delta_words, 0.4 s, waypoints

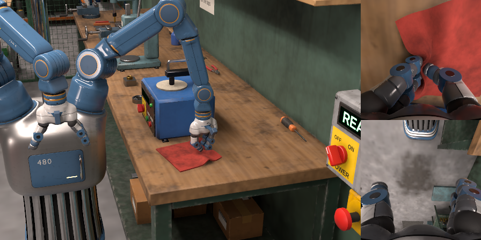R -337 585 1217, 0 100 0, 96 0 27, 115, tips 0 -72 116, 15 70 117, -15 70 117. L 86 805 1629, 3 100 1, -87 3 -49, 0, tips 0 14 116, 16 -6 119, -15 -7 119. Camera 1682, 0 40 92, 100 0 0

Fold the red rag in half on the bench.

R right 0 L left 29 up 36 near 13 cw 1 open 1t500488493i498510495m499511494
